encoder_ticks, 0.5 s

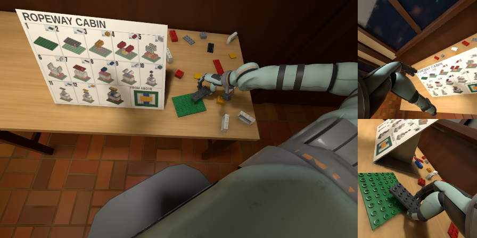R joints 3 89 -28 118 49 -22 51, 411 -365 738, 4 16 -99, 97 22 8, 27, tips 12 19 104, 17 58 106, 3 59 105. L joints 150 49 -94 100 131 -95 109, 468 3 1179, 0 0 -100, -100 0 0, 81, tips 13 10 103, 18 -89 104, 3 -90 105. Torso joints 180. Base. Head -30 55. Camera 158 -38 1274, 32 -29 -91, -49 -87 10
2083,3056,1730,3389,2609,1799,2629,27,12,19,104,17,58,106,3,59,105,3751,2609,977,3183,3537,968,3285,81,13,10,103,18,-89,104,3,-90,105,180,0,0,2048,1706,2674

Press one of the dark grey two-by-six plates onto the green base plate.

2040,2867,1830,3543,2489,1321,2967,12,14,35,100,18,47,102,3,53,103,3751,2608,977,3182,3536,968,3285,81,13,10,103,18,-89,104,3,-90,105,180,0,0,2048,1708,2673
